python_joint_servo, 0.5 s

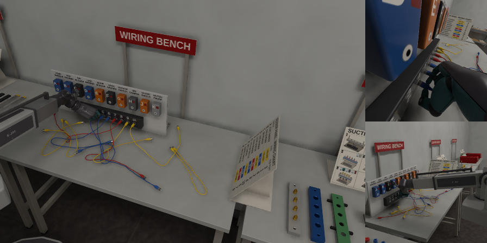R joints -21 80 145 -44 -64 116, 757 152 54, 43 14 -89, 32 -95 0, 0, tips 17 34 105, 19 61 104, 7 32 69, -8 29 65, -18 31 57. Torso joints 680. Base. Camera -98 -1035 1047, 68 44 -58, 58 -82 6
arm.servo_j([-0.372, 1.404, 0.145, -0.760, -1.109, 2.030])
arm.gripper.move(0.000)
arm.move_thumb(0.017, 0.034, 0.105)
arm.move_index(0.019, 0.061, 0.104)
arm.move_middle(0.007, 0.032, 0.069)
arm.move_ring(-0.008, 0.029, 0.065)
arm.move_little(-0.018, 0.031, 0.057)
torso.move(0.680)
base.move(0.000, 0.000, 0.000)

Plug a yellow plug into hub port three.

arm.servo_j([-0.401, 1.445, 0.103, -0.753, -1.187, 2.055])
arm.gripper.move(0.009)
arm.move_thumb(0.017, 0.027, 0.104)
arm.move_index(0.017, 0.069, 0.105)
arm.move_middle(0.007, 0.034, 0.079)
arm.move_ring(-0.008, 0.031, 0.073)
arm.move_little(-0.018, 0.031, 0.065)
